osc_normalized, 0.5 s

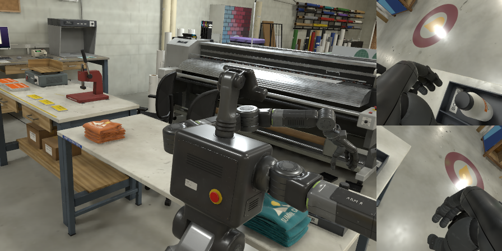R 382 -485 232, 0 0 -100, 98 -17 0, 19, tips 15 30 124, 21 64 125, 4 64 126, -13 64 122, -28 66 109. L 521 -250 235, 0 0 -100, -74 67 0, 65, tips 14 -6 125, 21 -87 126, 4 -86 125, -13 -87 121, -27 -89 109. Base. Camera -839 -579 778, 72 62 -31, 67 -74 6

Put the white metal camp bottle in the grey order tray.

[0.001, 0.001, 0.000, 0.000, 0.000, 0.000, 0.61, 0.000, 0.000, 0.000, 0.000, 0.000, 0.000, 0.000, 0.000, 0.000, 0.000, 0.000, 0.000, 0.000, 0.000, 0.000, -0.118, 0.494, 0.089, -0.001, 0.011, 0.098, -0.37, 0.000, 0.000, 0.000, 0.000, 0.000, 0.000, 0.000, 0.000, 0.000, 0.000, 0.000, 0.000, 0.000, 0.000, 0.000, 0.000, 0.000, 0.000]
